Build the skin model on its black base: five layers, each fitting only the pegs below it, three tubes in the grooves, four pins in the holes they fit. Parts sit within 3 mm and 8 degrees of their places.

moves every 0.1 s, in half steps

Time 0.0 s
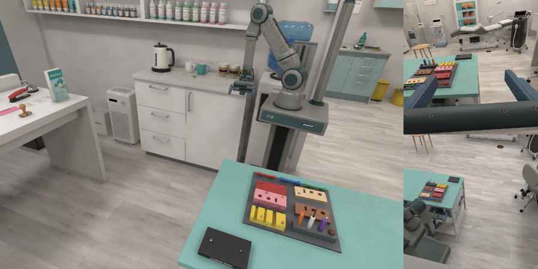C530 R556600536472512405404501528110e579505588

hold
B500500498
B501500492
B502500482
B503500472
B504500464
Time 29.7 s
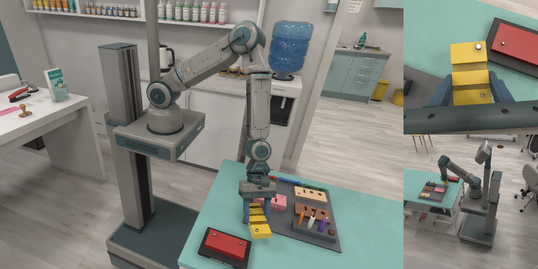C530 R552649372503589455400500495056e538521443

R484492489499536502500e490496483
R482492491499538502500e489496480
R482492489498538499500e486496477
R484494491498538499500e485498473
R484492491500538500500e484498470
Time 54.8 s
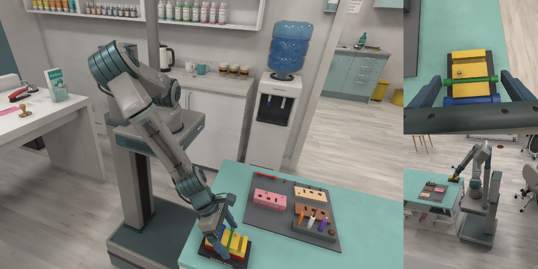C530 R530652355554581480467499406096e451533387

hold
R499490504
R492468512
R495452532500496500500
R520462562500484500500
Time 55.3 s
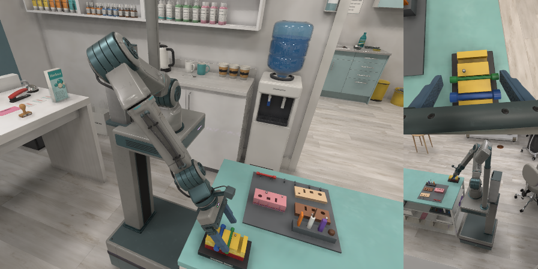C530 R529647359555581480468498405093e449528390

R542478579500474500500
R549490576499466502500
R544494571499462502500
R541496568502460501500
R541498566502460501500
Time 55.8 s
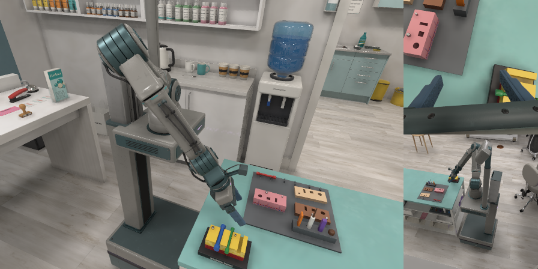C530 R541643378557582498499498400093e456525391

R542498564502462501500
R541500566500462500500
R540500565500462500500
R539500567501462502500
R541500566501462502500
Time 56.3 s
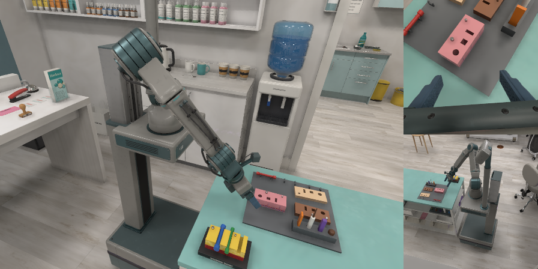C530 R552643396553583518534499406093e466526389

R541502566499460502500e546516492
R540502563500460500500e546516492
R538502563500462500500e551514498
R540504565499462502500e554514499
R538504565499462502500e558516502
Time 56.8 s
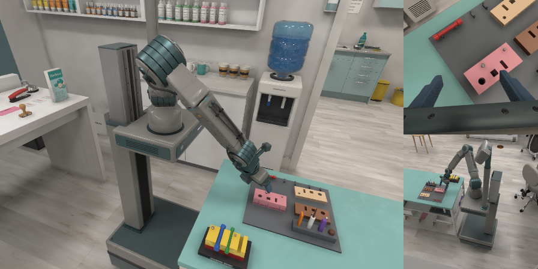C530 R563644414542583536566499424093e480530388

R538506563500462500500
R538508565500462500500
R536510562499462502500
R536514562499462502500
R537520567500462500500
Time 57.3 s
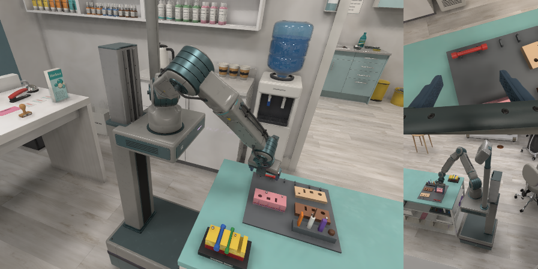C530 R573646431526584548588500452093e497535390

R536528564500468500500e568538511
R529534552500482500500e557538510
R519532535500492500500e541528510
R510520517e521516506
Re506504502
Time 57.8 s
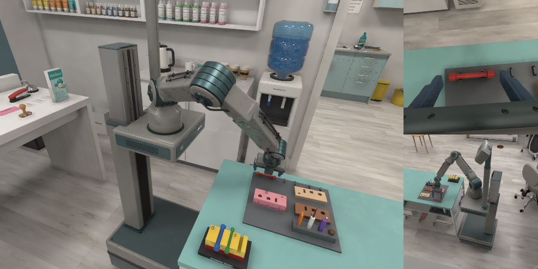C530 R580654443517584552595500468093e510543393

R500500500
hold
hold
R500518506498500499500
R503534511
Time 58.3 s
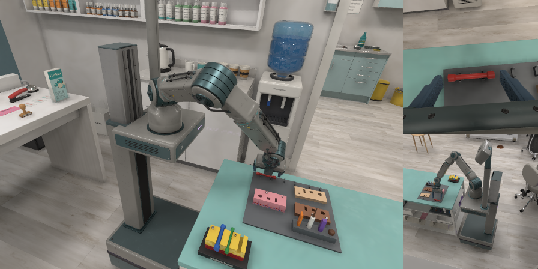C530 R580657443518584551595500468093e511544393

R504538514
R504530509
R501518504
hold
hold
hold
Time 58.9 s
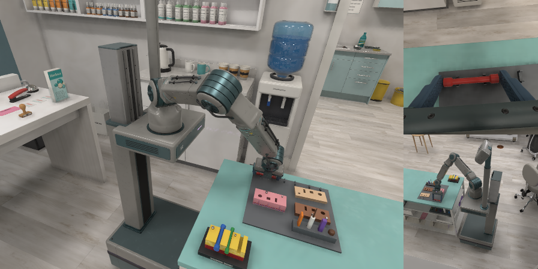C530 R581662445518584551595500467093e515548394

R500500500500498500484
hold
hold
hold
R497486495500502500500
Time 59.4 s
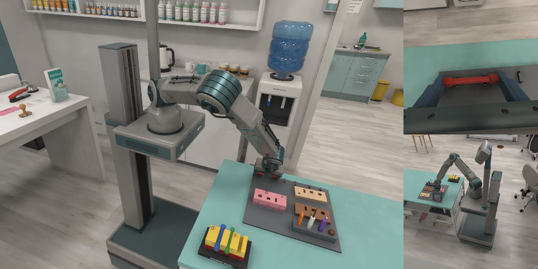C530 R581662445517584551595500468084e515548394

R492462485500502500490e474474495
R483450466500508500500e454464487
R471458440500520500500e437460482
R467468428500532500500e427464479
R467476428500536500500e430470482
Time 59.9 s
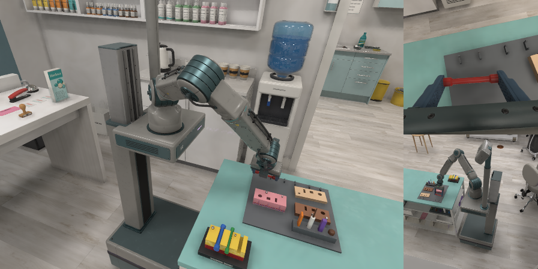C530 R575651432526584547588499452084e502539390

R471480433500538500500
R473484434502538501500
R471484433500538500500
R471484433500538500500
R471484433500538500500
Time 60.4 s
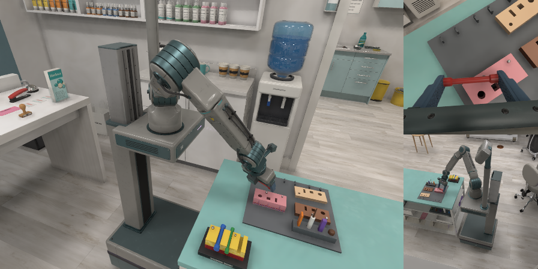C530 R567647414541584535565500424084e486532389

R471486433500538500500
R469486433500538500500
R469486433500538500500
R470488431500540500500
R470488431500540500500
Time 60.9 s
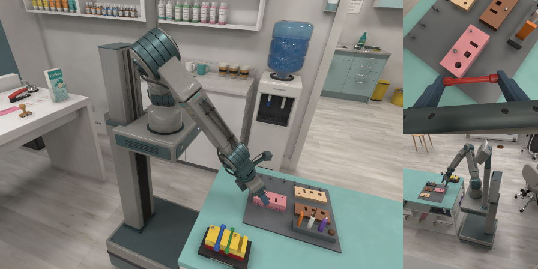C530 R558643395551584518533500406084e474526390

R470488431500538500500
R468490430500538500500
R468490430500538500500
R467492432500538500500
R468494430498538499500
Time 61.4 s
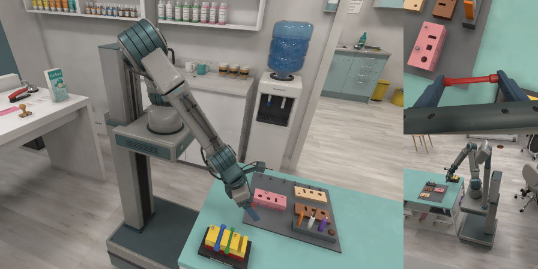C530 R549640377554584499498500400084e467522392

R466496430498538499500
R465500427500538500500
R463508425500536500500
R467518432500528500500
R476530452500516500500
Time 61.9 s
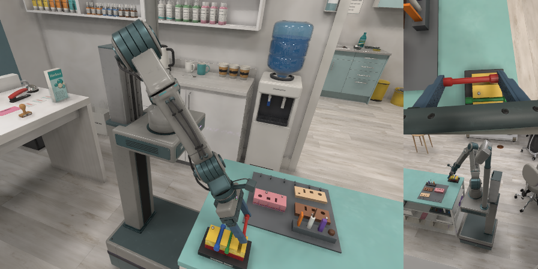C530 R540643358552584483468500405084e463522392

R485530473500506500500
R493516488498502499500
R497504497
R499500502500500500500
hold
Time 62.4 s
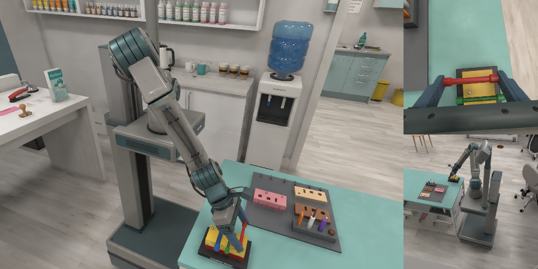C530 R539646356552584482466500406084e462526390

hold
R497510489
R493520479
R494526484
R497524495
